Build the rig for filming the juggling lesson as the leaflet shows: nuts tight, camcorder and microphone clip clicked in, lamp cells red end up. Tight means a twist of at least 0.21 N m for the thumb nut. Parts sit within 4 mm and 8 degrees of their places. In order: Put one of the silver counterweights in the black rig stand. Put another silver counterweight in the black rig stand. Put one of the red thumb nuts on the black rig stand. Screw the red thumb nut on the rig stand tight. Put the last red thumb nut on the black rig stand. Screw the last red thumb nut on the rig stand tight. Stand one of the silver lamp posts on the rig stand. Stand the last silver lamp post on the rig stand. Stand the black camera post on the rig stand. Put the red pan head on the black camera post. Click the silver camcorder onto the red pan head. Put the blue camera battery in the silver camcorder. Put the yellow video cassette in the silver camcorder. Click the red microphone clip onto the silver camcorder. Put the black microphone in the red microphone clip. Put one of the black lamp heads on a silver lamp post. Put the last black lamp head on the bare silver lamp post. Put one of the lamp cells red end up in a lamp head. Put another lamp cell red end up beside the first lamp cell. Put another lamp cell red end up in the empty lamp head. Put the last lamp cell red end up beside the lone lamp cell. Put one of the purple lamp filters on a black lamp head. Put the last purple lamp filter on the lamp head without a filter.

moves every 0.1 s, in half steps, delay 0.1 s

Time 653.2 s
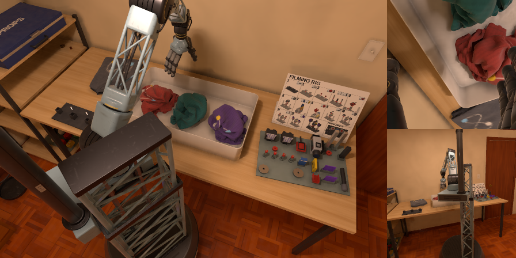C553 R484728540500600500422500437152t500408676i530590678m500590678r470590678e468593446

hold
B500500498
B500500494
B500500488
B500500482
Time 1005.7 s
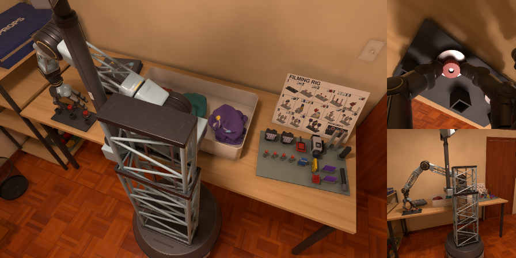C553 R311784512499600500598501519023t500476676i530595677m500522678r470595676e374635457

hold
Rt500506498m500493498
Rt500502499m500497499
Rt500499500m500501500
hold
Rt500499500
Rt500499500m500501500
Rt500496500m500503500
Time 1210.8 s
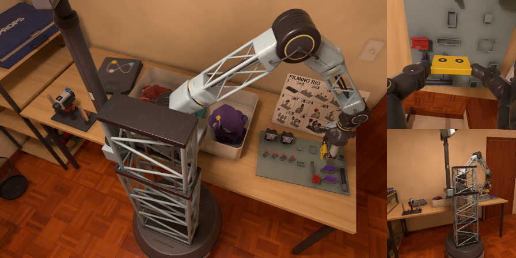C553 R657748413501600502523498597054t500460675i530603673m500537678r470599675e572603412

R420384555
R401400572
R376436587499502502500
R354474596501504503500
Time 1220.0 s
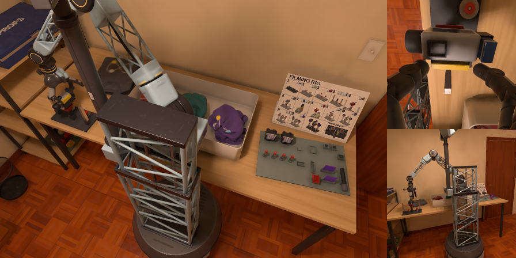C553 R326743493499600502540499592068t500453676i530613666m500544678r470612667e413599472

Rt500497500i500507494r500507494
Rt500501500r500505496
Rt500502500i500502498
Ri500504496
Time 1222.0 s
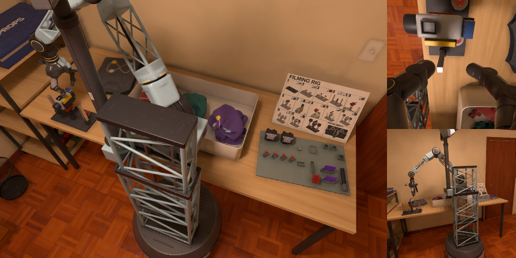C553 R336730497498600502540499592043t500465676i530621660m500531678r470624657e425590469

R639502553t500503500i500504496m500497500r500500499
R652502557499496497500t500503500i500504496m500497500r500501499e568460479
R661498562499490497500t500499500m500503501r500503498e558460466
R661494562499484497500t500501500m500500501
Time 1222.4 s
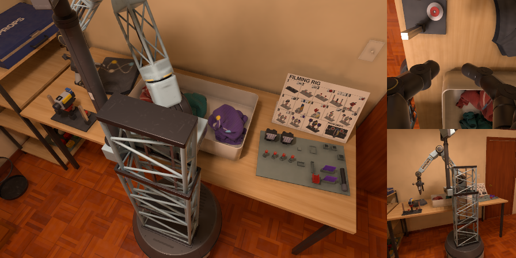C553 R364730508498600502539499592032t500470676i530620661m500525677r470623658e440582468

R660494563498480495500t500506498i500503497m500492498r500496503
R659494565499476493500t500500501m500501500r500498502
R658494558499474493500t500500501i500505496m500502501r500501499
R661492553499474493500t500499501i500505496m500504501
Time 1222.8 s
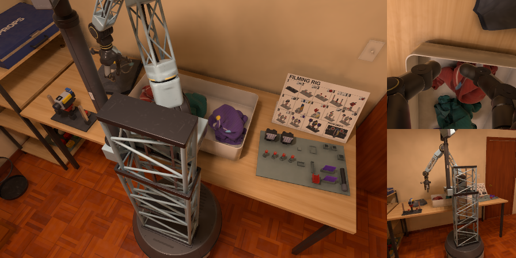C553 R398729521500600501525499597027t500472675i530619662m500522677r470622659e455576465

R668494543501474494500
R671496533501474494500i500504497r500502498
R671496522501474494500
R669496517501476494500
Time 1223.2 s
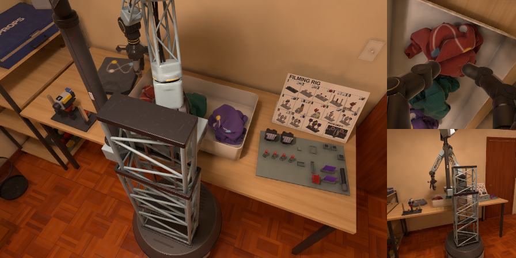C553 R432728529503600502507498600032t500471676i530623658m500526678r470622659e470573463

R667498511501476494500
R664500496501476494500
R661502484501474494500
R659502474501474494500
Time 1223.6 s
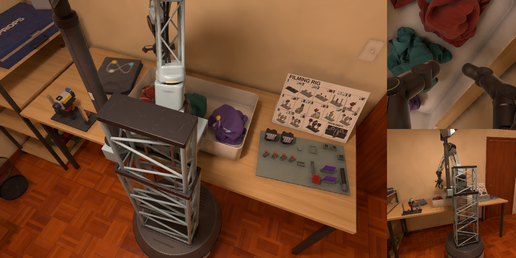C553 R466728531506600503489498599032t500471676i530624658m500526678r470622659e483570457

R652502464501476494500
R645496461501478494500
R638494457501480494500
R632496457503480495500
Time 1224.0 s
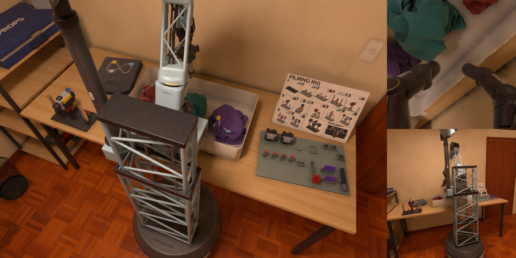C553 R498728525508600505471498596032t500471676i530624658m500526678r470622659e492568450

R627500457502480496500
R626500454500480496500
R618502452500482496500
R607504447503482495500
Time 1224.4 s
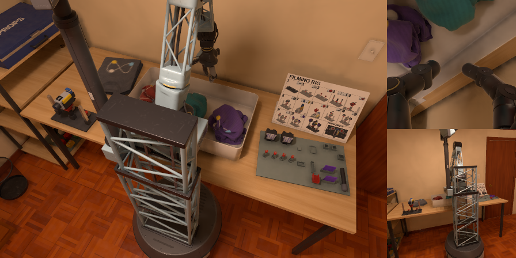C553 R524727515509599507457497590032t500471676i530624658m500526678r470622659e499567443

R601506446503484495500
R599506445502484496500
R593506445502484496500
R586502441502484496500
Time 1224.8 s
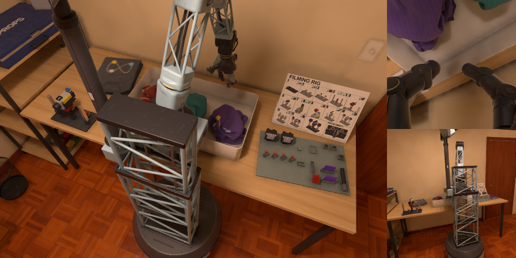C553 R546728505510599510446497584032t500471676i530624658m500526678r470622659e506567437

R579500440502486496500
R579500442502486496500
R580502443501486498500e540504464
R580500443501486498500
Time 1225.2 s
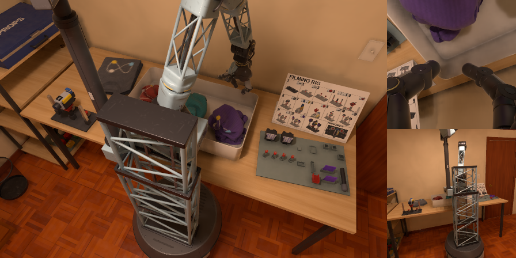C553 R563729493511599513437497578032t500471676i530624658m500526678r470622659e513567430

R581498441502486496500
R579498440502486496500
R577498441501486498500
R579498438501486498500
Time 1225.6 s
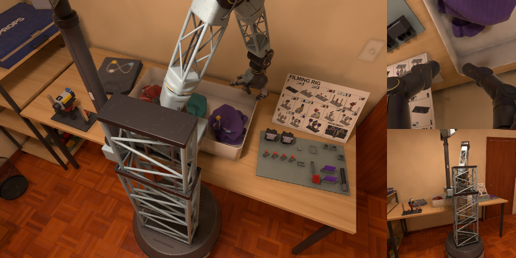C553 R579729481510598515429497571032t500471676i530624658m500526678r470622659e521569422

R578500433502486496500
R578502431502484496500
R576502430501484498500
R576502424503484499500
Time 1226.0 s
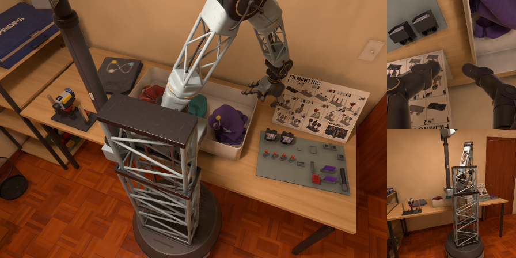C553 R595729467510598517422497562032t500471676i530624658m500526678r470622659e529571412

R575502416504484497500
R574502411504484497500
R574502407504484497500
R578502398503482499500
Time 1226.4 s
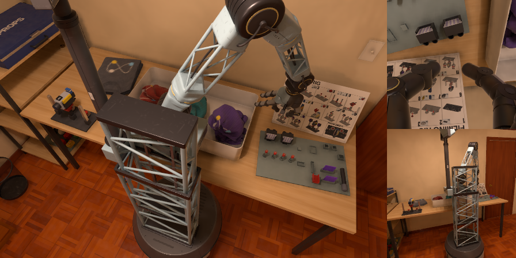C553 R610729451508598521415496552032t500471676i530624658m500526678r470622659e537576399

R579504387503480499500
R587504373504476497500
R601504353504472497500
R613508339505472498500
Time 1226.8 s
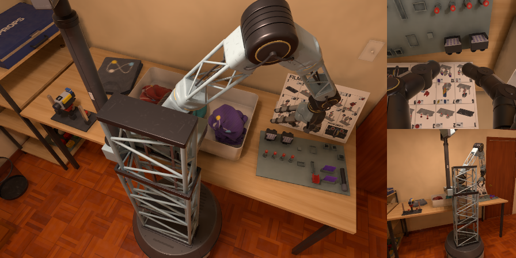C553 R627730428506597524408496539032t500471676i530624658m500526678r470622659e544584380

R614520335505480498500
R594552363503488499500
R560600411
R529632458
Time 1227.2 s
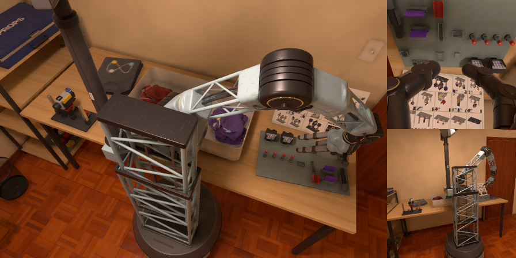C553 R648734396502596528403495523032t500471676i530624658m500526678r470622659e554601359

R510632483
R501610494
R498590499
R499570502
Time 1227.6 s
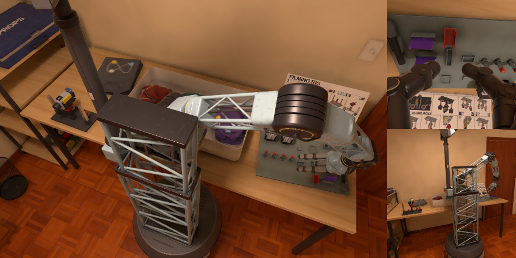C553 R652760389501596528403495523032t500471676i530624658m500526678r470622659e566617352

R497550501
R496530503
hold
hold
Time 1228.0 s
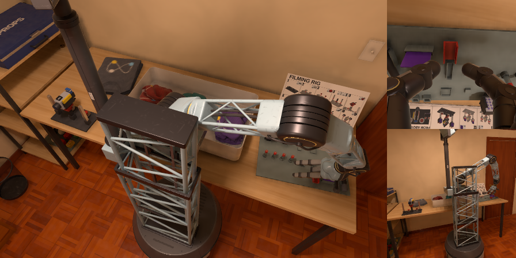C553 R652771389502596528403495523032t500471676i530624658m500526678r470622659e570624351

hold
hold
R499502502
R499506506
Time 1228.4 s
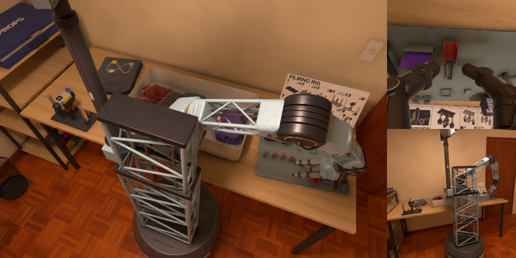C553 R652771389502596527403496523032t500471676i530624658m500526678r470622659e570624351

R498510508
R498512508498498499500
R498512504
R499510502
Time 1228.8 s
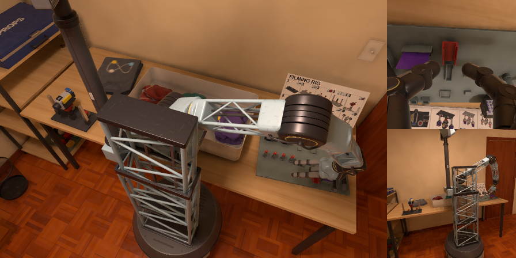C553 R652773390502596527403496523032t500471676i530624658m500526678r470622659e571625352

R498510499
R498510499
R498512499
R500512500
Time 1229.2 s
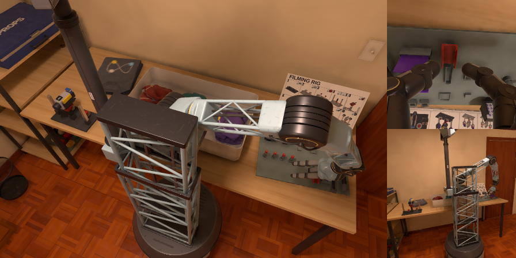C553 R652776390503596527403496523032t500471676i530624658m500526678r470622659e572626352

R500512500
R500510500
R500510500
R500512500
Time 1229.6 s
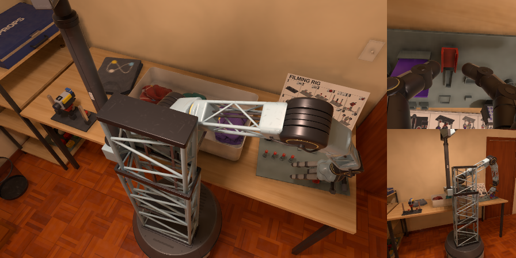C553 R652778390503596527403496523032t500471676i530624658m500526678r470622659e573628352

R500512500
R502512501
R501510503
R501512503
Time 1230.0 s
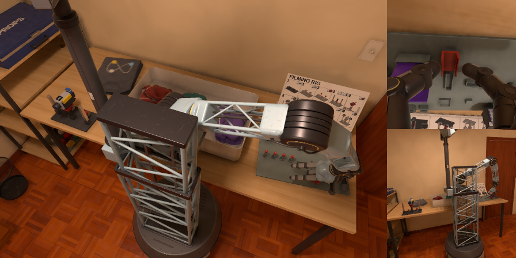C553 R652781390502596527403496523032t500471676i530624658m500526678r470622659e573629352

R502512501
R501512498
R501510498
R500508500
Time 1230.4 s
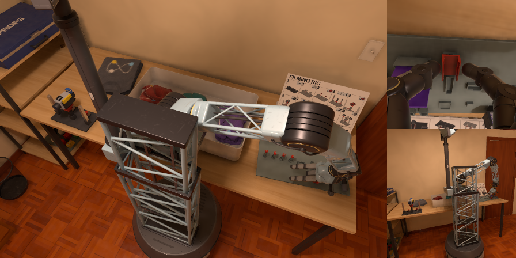C553 R652783390503596527403496523032t500471676i530624658m500526678r470622659e575631352

R499506502
R497506501
R497504501
hold
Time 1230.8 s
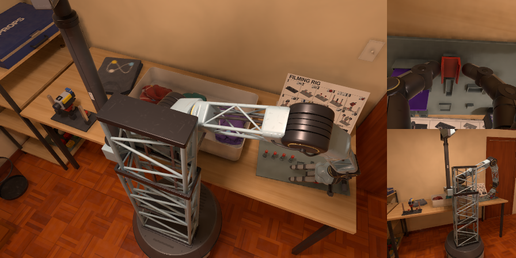C553 R652784390503596527403496523031t500472676i530624658m500526678r470622659e575632352

hold
Rt500503500m500498500r500502498
R500502500t500505500m500496500
Rt500505500m500496500
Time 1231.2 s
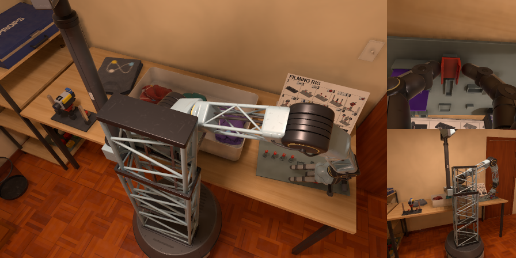C553 R652785391503596527403496523029t500473676i530624658m500525678r470622659e575632352

R498500499t500505500m500496500r500503497
Rt500502499m500497499
Rt500510496i500498501m500484494r500501499
Rt500518493i500495504m500472488r500497502
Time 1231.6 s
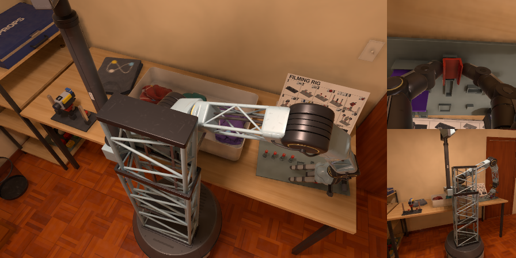C553 R652785390503596527403496523024t500476676i530623658m500523678r470621660e575632352

R500500500t500522490i500492506m500467484r500494505
Ri500493505m500468485r500493505
Rt500523490i500496503r500495504
Rt500522491i500499501m500468485r500496503
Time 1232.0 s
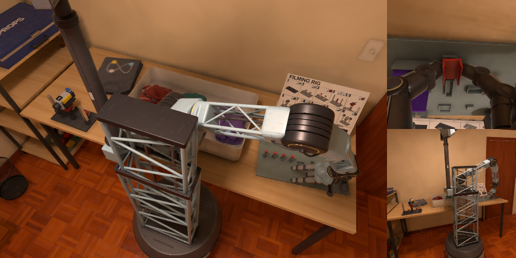C553 R652785390503596527403496523021t500477675i530609670m500521677r470612667e575632352

Rr500494504
Ri500501499r500497502
hold
Rr500498501
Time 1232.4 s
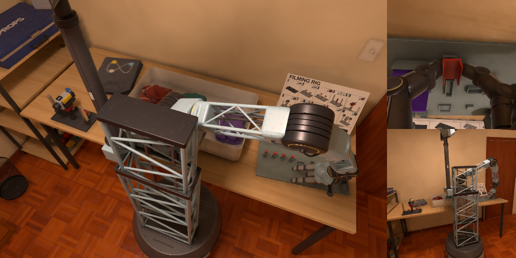C553 R652785390503596527403496523021t500477675i530608670m500521677r470607671e575632352

Ri500496502
hold
Ri500495503r500497501
Ri500495503r500497502
Ri500495502r500496502
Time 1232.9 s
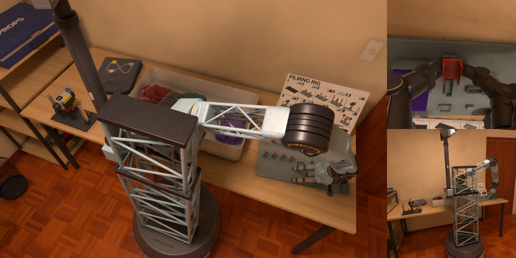C553 R652785390503596527403496523021t500477675i530604672m500521677r470604672e575632352

R500498500
R498494499i500498501
R498490499i500496502r500498501
R497486501
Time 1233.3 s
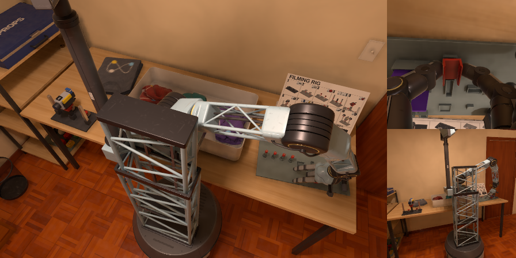C553 R652784390503596527403496523021t500477675i530599674m500521677r470600674e575632352

R499482502
R499476502
R500468500
R500458500
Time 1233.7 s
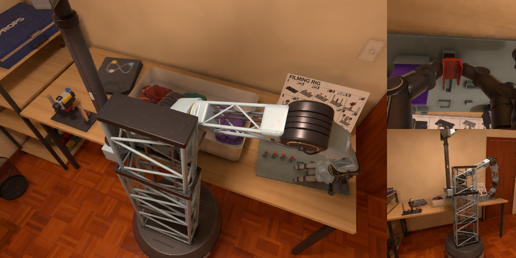C553 R652781390503596527403496523021t500477675i530596676m500521677r470599675e574630352

R502444501
R502442501
R500464500
hold
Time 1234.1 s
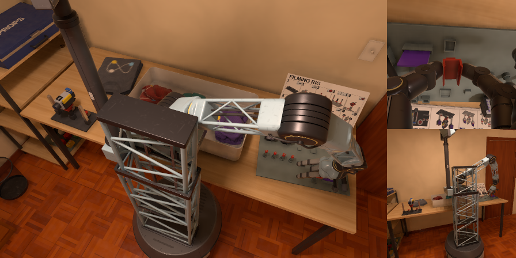C553 R652771390503596527403497523021t500477675i530595676m500521677r470599675e570623352

R500502500502500501500
hold
hold
R499486502
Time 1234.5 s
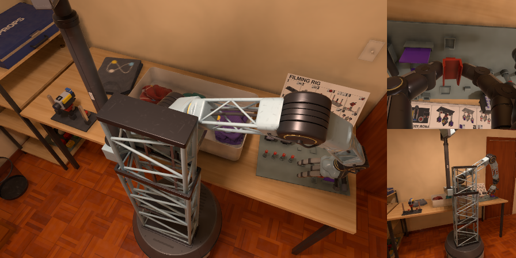C553 R652769390503596527403496523021t500477675i530595676m500521677r470599675e569623352

R499472502
R500450500
R502432501
R503406504
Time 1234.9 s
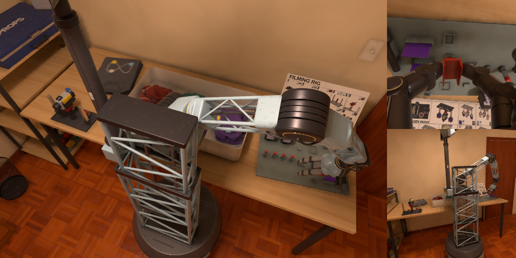C553 R652764391503596527403496523021t500477675i530595676m500521677r470599675e567619352

R495388511
R481370531e445416536
R463364558
R436380602
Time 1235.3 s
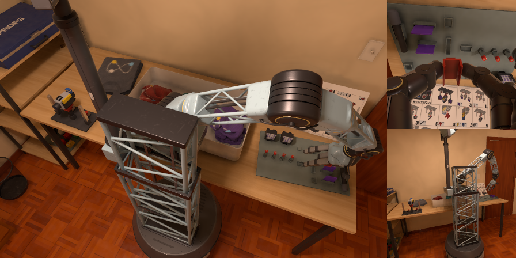C553 R651742393503596527403497523021t500477675i530595676m500521677r470599675e558606356

R411410635
R394448662501502503500
R384476677
R376496680501502503500
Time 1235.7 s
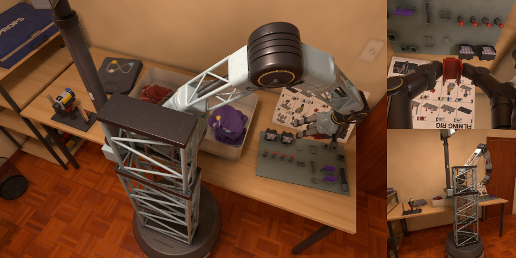C553 R635723418504596527403497524020t500477675i530595676m500521677r470599675e544587371

R373502677501502503500
R364504668501502503500
R356502662501502503500
R359500646
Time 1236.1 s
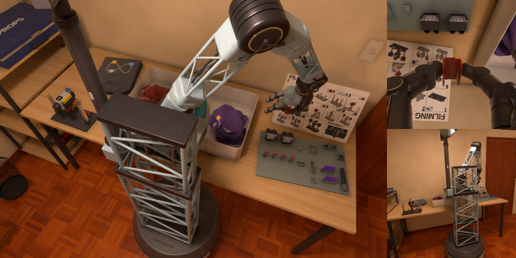C553 R609723454503596526403496526020t500477675i530595676m500521677r470599675e536577390

R370498628501502503500
R379498615
R385498602
R387498592503500504500
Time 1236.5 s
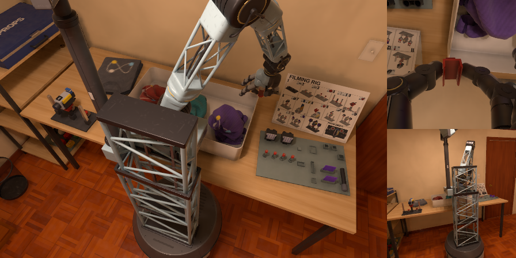C553 R582722481503597526404496528020t500477675i530595676m500521677r470599675e526570407

R389498584503502504500
R389498574
R388496566
R389496560
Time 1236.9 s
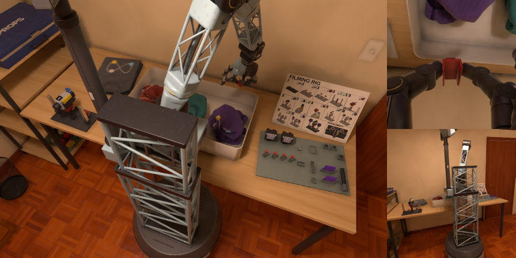C553 R560722499502596526404495529020t500477675i530595676m500521677r470599675e517567417

R400500552501502503500
R412502544
R421504540
R422504538
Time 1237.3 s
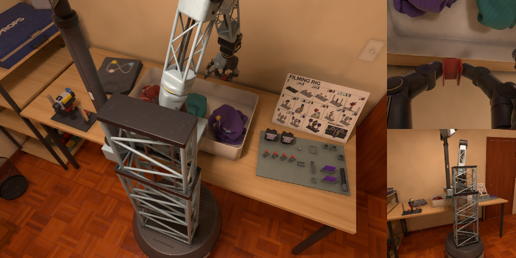C553 R539721510502596527405494530020t500477675i530595676m500521677r470599675e508565424

R421504540
R420502537
R418500532
R417498529499502502500
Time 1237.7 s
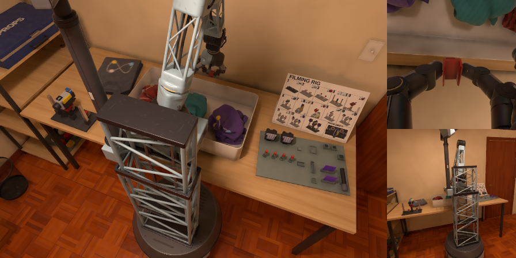C553 R523722518502596527405494530020t500477675i530595676m500521677r470599675e503565430

R416498528
R417498529
R416498528502500501500
R415500526
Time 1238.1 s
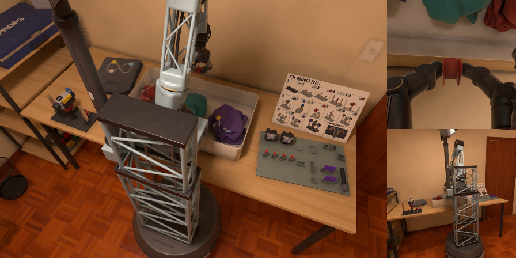C553 R506722524502597526405494531020t500477675i530595676m500521677r470599675e497564434

R413500525
R413500525499502502500
R414500523
R409502519
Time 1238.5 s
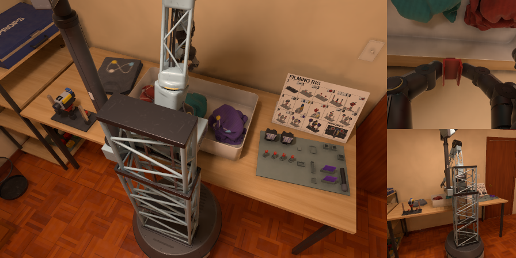C553 R488722529502596527405493532020t500477675i530595676m500521677r470599675e492565439

R405500517
R400498514502500501500
R401500512
R396500508501502503500
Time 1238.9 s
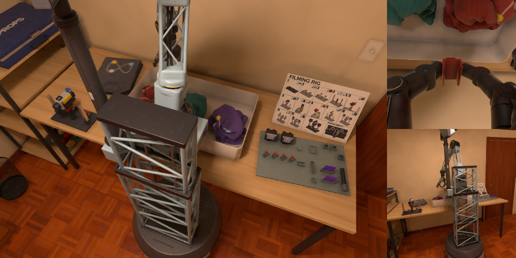C553 R469722533502596527406493533020t500477675i530595676m500521677r470599675e486566444

R394502500
R388504493
R384504491
R380504487499500502500
